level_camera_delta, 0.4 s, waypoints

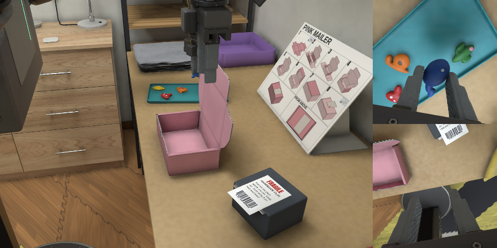R 38 245 588, 0 100 0, 22 0 -98, 38. L 43 493 1164, 0 100 0, 63 0 -78, 30. Base. Camera 585, 0 52 85, 100 0 0

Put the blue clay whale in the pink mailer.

R500500500 L409480395508525484498 B500500500
